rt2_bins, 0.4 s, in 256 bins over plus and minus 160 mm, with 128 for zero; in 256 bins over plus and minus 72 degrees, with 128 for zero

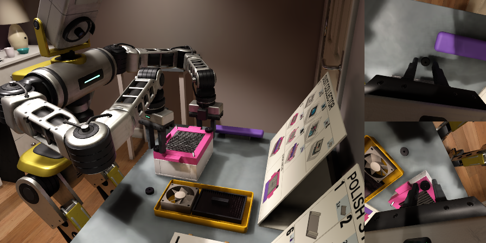R 325 -26 898, -1 1 -100, -95 33 1, 35. L 403 209 829, 0 0 -100, 100 -2 0, 37. Base. Camera 710 -734 1351, -35 83 -43, 93 36 -6

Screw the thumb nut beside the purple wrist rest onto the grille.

0 128 124 147 128 127 138 172 128 128 127 128 128 128 170 128 128 128
